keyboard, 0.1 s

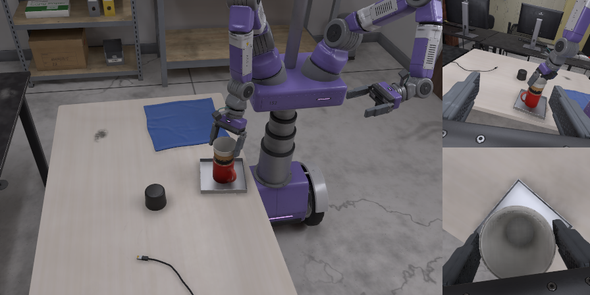R 54 929 1068, -20 94 -28, -82 0 57, 94. L 477 715 1060, -94 10 -33, -33 -1 94, 94. Camera 1084, 3 66 75, 100 -5 0

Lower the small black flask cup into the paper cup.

R> r4
